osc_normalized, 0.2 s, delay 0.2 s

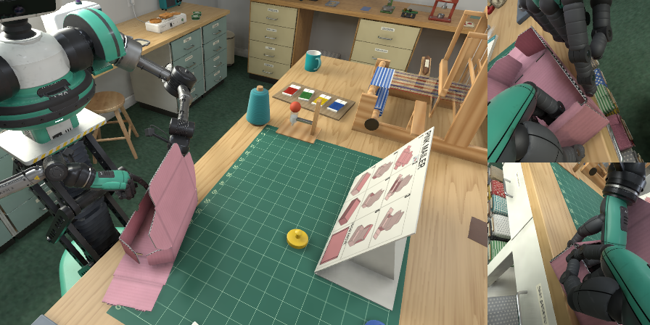R 335 -30 924, 19 12 -97, 50 84 20, 0, tips 33 79 94, 29 107 122, 5 40 64, -10 38 59, -22 38 54. L 406 58 897, -1 4 -100, -23 97 4, 4, tips 15 -31 125, 21 -51 124, 5 -50 121, -12 -47 114, -28 -68 109. Base. Camera 949 -414 1615, -39 66 -64, 85 53 3

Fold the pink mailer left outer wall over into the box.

[0.011, 0.006, 0.009, 0.000, 0.000, 0.000, 1.00, 0.000, 0.000, 0.000, -0.001, 0.000, -0.001, 0.000, 0.000, 0.000, 0.000, 0.000, 0.000, 0.000, 0.000, 0.000, 0.000, 0.000, 0.000, 0.000, 0.000, 0.000, 1.00, 0.000, 0.000, 0.000, 0.000, 0.000, 0.000, 0.000, 0.000, 0.000, 0.000, 0.000, 0.000, 0.000, 0.000, 0.000, 0.000, 0.000, 0.000]
